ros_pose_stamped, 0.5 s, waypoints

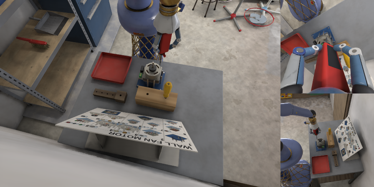R 386 190 230, 3 0 -100, 82 57 2, 39, tips 0 -23 145, 21 16 145, -30 12 145. Base. Camera 830 219 688, -41 -14 -90, -23 97 -5
pose: {position: {x: 0.3865, y: 0.1896, z: 0.2300}, orientation: {x: 0.466, y: 0.885, z: 0.007, w: 0.010}}
gripper: {position: 0.0386}
thumb: {thumb_x: 0.0000, thumb_y: -0.0233, thumb_z: 0.1451}
index: {index_x: 0.0206, index_y: 0.0155, index_z: 0.1447}
middle: {middle_x: -0.0304, middle_y: 0.0123, middle_z: 0.1455}
base: {forward: 0.0000, left: 0.0000, turn_left: 0.000}

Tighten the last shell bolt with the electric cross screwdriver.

pose: {position: {x: 0.3861, y: 0.1670, z: 0.2541}, orientation: {x: 0.527, y: 0.850, z: 0.007, w: 0.011}}
gripper: {position: 0.0244}
thumb: {thumb_x: -0.0020, thumb_y: -0.0063, thumb_z: 0.1371}
index: {index_x: -0.0128, index_y: 0.0019, index_z: 0.1226}
middle: {middle_x: 0.0149, middle_y: -0.0013, middle_z: 0.1175}
base: {forward: 0.0007, left: 0.0002, turn_left: 0.000}
